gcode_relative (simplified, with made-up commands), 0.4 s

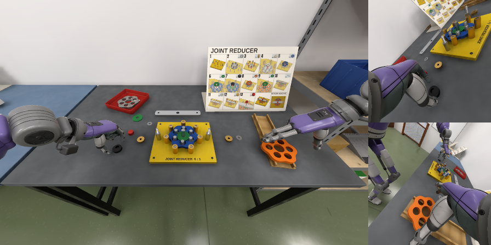R 427 -367 70, -1 -2 -100, 11 99 -2, 96, tips 25 -25 118, 27 143 98, 4 133 118, -10 35 63. L 451 259 29, 0 0 -100, -88 48 0, 28, tips 15 -17 125, 15 -76 126, 6 -43 74, -10 -40 66. Base. Head 0 45. Camera 182 0 418, 71 0 -71, 0 -100 0

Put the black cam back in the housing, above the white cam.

T2 G91 G1 X0.1 Y1.0 Z-11.5 A0.0 B0.0 C0.0 S27.9
